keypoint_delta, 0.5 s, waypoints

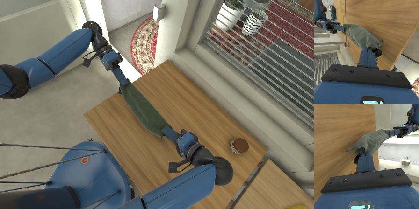R 90 575 168, -55 53 64, -35 -85 40, 2. L -86 572 375, 55 54 -64, -35 84 41, 3. Base. Camera 679, 9 90 43, 100 -9 0

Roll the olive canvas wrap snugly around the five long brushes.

R518516515499497503502505499 L518515516498505502501497498
